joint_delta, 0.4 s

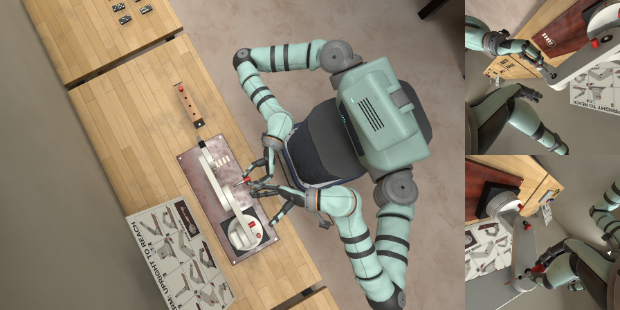R joints 76 42 -49 132 27 -64 -8, 519 42 1047, 98 18 0, -18 98 0, 10, tips 13 27 104, 18 51 105, 3 48 105. L joints 109 79 -48 134 86 -83 -25, 518 135 1176, 99 15 0, -13 84 53, 81, tips 13 11 103, 18 -89 104, 3 -90 105. Torso joints 141. Base. Camera 591 94 2055, -5 -14 -99, -94 34 0

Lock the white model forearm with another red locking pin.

R500500500500500500500490t500504499i499497499m500500500 Lt500500500i500501500m500500500 B500500500
